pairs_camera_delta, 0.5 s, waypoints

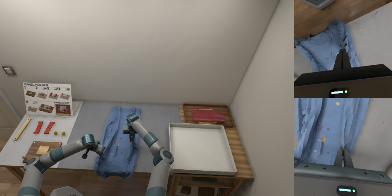R -118 326 1474, -8 71 70, 99 0 12, 7. L -333 407 1388, 10 55 83, -95 -19 24, 2. Base. Camera 1349, 2 -71 -70

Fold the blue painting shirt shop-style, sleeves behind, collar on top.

R: position x=+32 y=-17 z=-18 rotation rx=+0.1 ry=-1.7 rz=+4.0 grip=-1 | L: position x=-48 y=-9 z=-21 rotation rx=-0.9 ry=+1.5 rz=-4.2 grip=-1 | base forward=+0 left=+0 turn_left=+0.0
